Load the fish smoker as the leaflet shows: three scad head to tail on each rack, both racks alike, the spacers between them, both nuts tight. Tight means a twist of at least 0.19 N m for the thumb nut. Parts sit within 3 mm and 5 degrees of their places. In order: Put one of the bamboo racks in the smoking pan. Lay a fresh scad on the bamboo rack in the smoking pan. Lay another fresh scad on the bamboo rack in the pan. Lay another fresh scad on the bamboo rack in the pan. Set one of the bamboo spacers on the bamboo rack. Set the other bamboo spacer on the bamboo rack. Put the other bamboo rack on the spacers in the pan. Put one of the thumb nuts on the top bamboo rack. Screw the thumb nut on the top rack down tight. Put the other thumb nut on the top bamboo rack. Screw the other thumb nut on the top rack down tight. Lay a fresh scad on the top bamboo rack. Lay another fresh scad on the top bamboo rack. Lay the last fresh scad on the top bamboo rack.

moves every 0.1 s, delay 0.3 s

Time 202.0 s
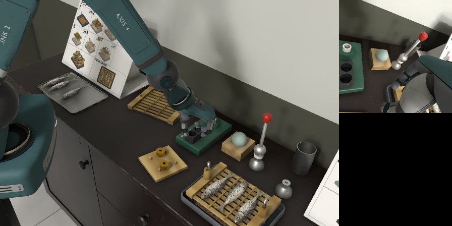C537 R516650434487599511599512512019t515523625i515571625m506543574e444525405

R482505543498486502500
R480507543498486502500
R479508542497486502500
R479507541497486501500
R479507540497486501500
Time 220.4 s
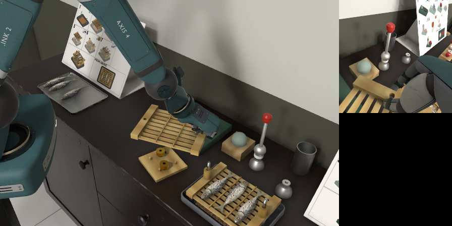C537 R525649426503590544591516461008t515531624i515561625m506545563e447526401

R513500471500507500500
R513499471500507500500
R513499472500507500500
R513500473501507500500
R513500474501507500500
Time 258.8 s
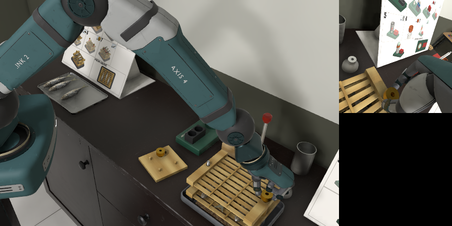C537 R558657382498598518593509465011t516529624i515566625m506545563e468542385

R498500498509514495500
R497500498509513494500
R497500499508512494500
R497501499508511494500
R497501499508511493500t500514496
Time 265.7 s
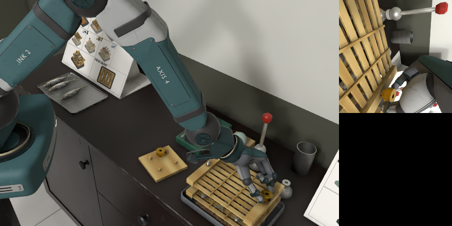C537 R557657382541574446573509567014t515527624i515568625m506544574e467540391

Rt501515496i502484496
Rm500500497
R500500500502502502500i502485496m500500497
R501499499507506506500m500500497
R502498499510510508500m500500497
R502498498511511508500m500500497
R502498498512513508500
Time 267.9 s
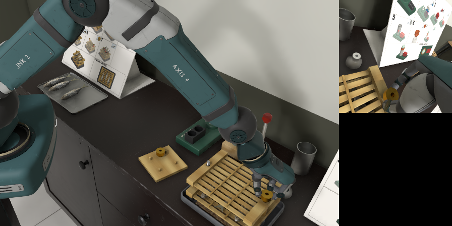C537 R558657382495599514596509472012t515529624i516565625m507545563e468542386

R496501498513520493500
R496501498512519492500
R496501498512517491500
R496501499512516490500
R496501499512515489500
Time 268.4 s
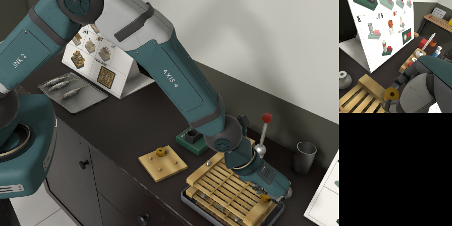C537 R558657381516592535580509440012t515529624i516566625m507545563e467541385

R496502499512514488500
R496502499511512487500
R496502499510511487500
R496502499510509487500
R496503499509508487500t503513496
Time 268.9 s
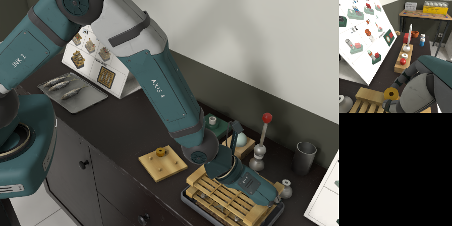C537 R558657381546576546562509422012t515529624i516566625m507545563e467542384

R497502500506505490500
R498501500503502495500
hold
hold
Rt502510498i501489497
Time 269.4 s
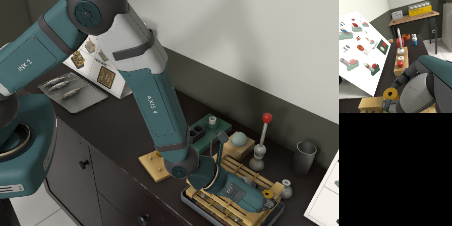C537 R557657381565559549554509417012t516528624i516565625m507545563e471545383

Rt500503499i500496499
Rt500499500i500501500
Rt500497500i500503500
Rt500495500i500505500
Rt500493500i500506500m500499505
Rt500495500m500499506
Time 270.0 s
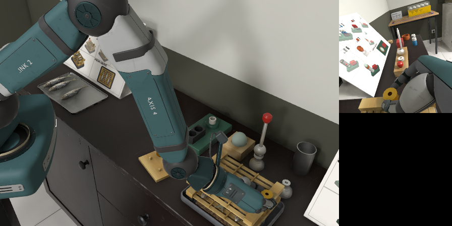C537 R557657381565559549554509416014t516527624i516567625m507545563e471546383

Ri499503500m500500506
R501500500499499501500m500500506
R502499500496497506500m500500505
R502497500492493513500m500499504
R503496501489490516500t499500500m500500502
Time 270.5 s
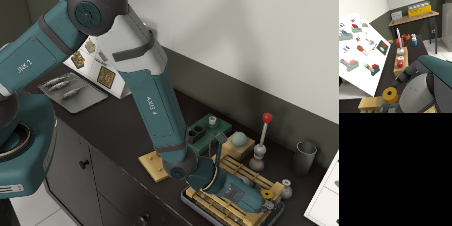C537 R557657381564559548554509417023t516521624i515573625m507544569e471545383

R503497501488488516500
R504498501487486516500
R504497501486483515500
R504497501486481514500
R504498502486480513500
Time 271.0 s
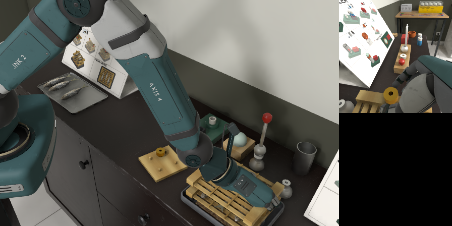C537 R558657381539581544566509425023t515520624i515574625m507544574e467541384

R503499502486478511500
R503499502485476509500
R503499502485475508500
R502499503485474506500
R501500504485474504500
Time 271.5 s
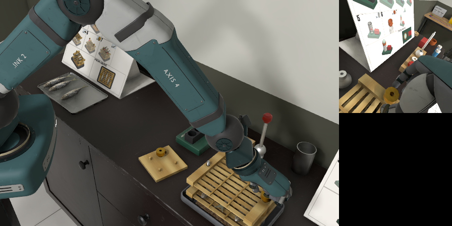C537 R558657381504596527587510452023t515520624i515574625m507544574e468542385

R501500504485474503500
R500500504485473502500
R500500504485473500500
R499500504485474498500
R498500503485475497500
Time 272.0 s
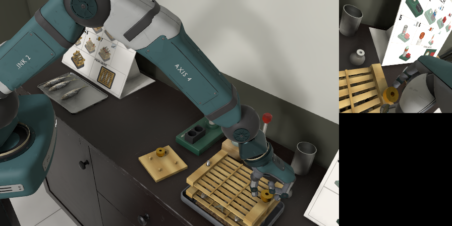C537 R558657382489599496599511497023t515520624i515574625m507544574e469543387

R498501503485476496500
R497502503485477494500
R497501503485478493500
R497501502485480492500
R497501502485482490500
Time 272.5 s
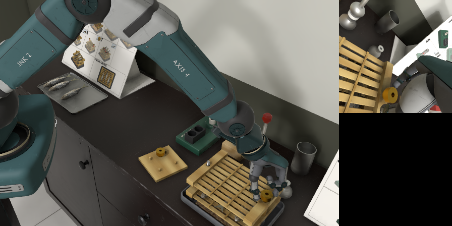C537 R558657382504594465590512541023t515520624i515574625m507544574e468542389

R496502502486484489500
R496502501487486489500
R497502501488489490500
R499502500493493494500
hold
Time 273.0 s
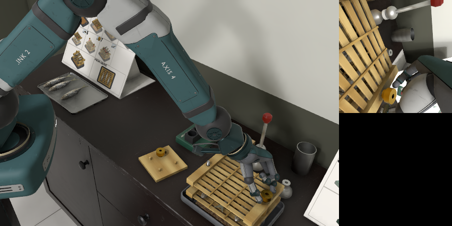C537 R557657383535577447573513567023t515520624i515574625m507544574e467540391

R500500500500500499500
hold
R500500500500500500500
Rt500504500i500495500
hold
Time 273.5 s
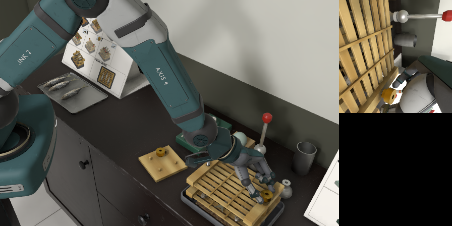C537 R557657383546569444569513572023t515520624i515574625m507544574e467541391

Ri500495500
Rt500503500i500494500
Rt500503501
hold
Rt500504500i500499499
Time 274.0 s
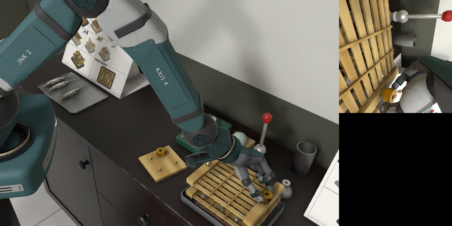C537 R557657383546569444569513572017t515524624i515568626m507544574e467541391

Ri501493498
Rt501510497i502487497m500500497
Rt501514495i502483495
R500499500501501501500m500500497
R500499499505504505500t501515496i503483495m500500497
R501498499508508508500m500500497
R502498499511511510500m500500497
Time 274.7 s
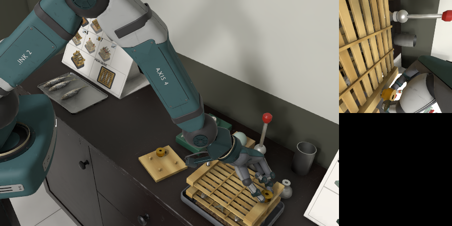C537 R558657383545569444569513571012t515527624i515565625m507544571e467541391

R502498498512513510500m500500497
R502498498512514510500
R502499498513516509500t501514496i502484495m500500497
R502499497513517508500t501513497i502485496m500500497
R502499497513518507500t502512497i502486496
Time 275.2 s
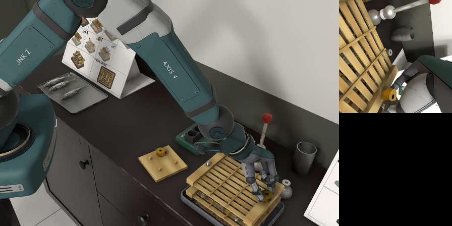C537 R558657383520586453580513558012t515528624i516565625m507544567e467541390

R502499497513520506500m500501498
R502499496513521505500t502511498i502488497
R501499496513522504500t502510498
R501499497513523503500t501509498i501489497
R500500496513523502500t501508498i501490497
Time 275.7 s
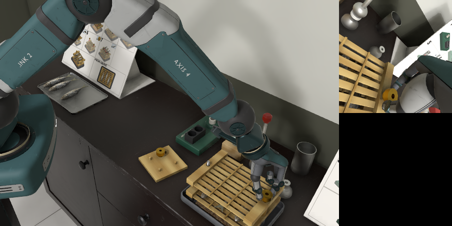C537 R558657382495596474595513529012t515527624i515565626m507545563e469543388

R500500496513523500500t502506499i501491498
R499500496513524499500t502505499i501492498
R498500496513524498500t502506498m500500501
R498500497513524497500
R498500497512523496500t501506499
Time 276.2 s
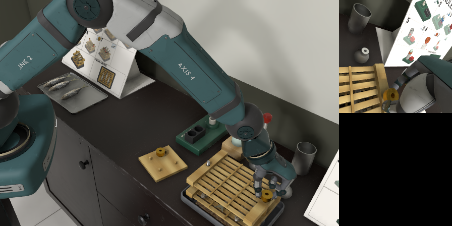C537 R559657382487599503598513488013t515527624i515565626m507545563e469543386

R497500497512523495500t501508498i501488497
R496500497513522494500t501513497i502484495
R496501497512521492500m500500499
R496501497512520491500t502512497
R496501498512519490500i502485496
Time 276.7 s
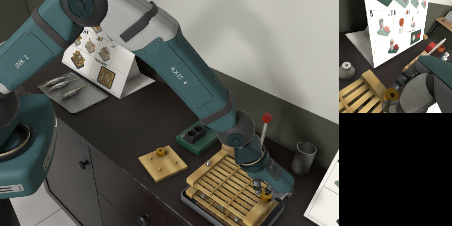C537 R558657382503595530585513450012t515528624i515565626m507545564e468542385

R495501499512518489500i502486496
R495501499512516487500t501511497
R495502500512515486500
R496502500511513486500t501510498i502487497
R496503500510511486500
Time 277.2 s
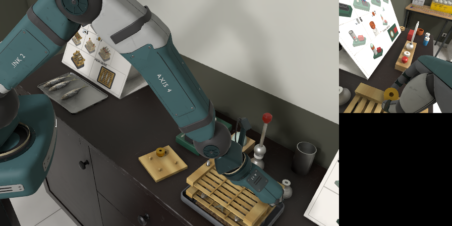C537 R558657381534583545566513426012t516528624i515565625m507545563e466541384

R496503500509509486500i502488497
R497503501508507487500t501509498i501489497
R498501501505504492500t501506499i501492498
Rt501505499i501493498m500500501
Rt501503499i501494498m500499502
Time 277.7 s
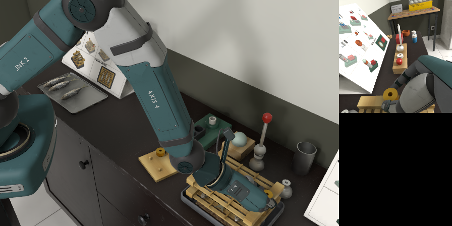C537 R558657381562561549553513416013t515527624i515565626m507545563e470544383

R499500501i500495499m499499503
Rt500502499i500496499m500500502
R499500501500500500500t500501500i500498500m500501500
Rt500499500i500501500m501500498
Rt500497500i500503500m500500498
Rt500495500i500504499m500500499
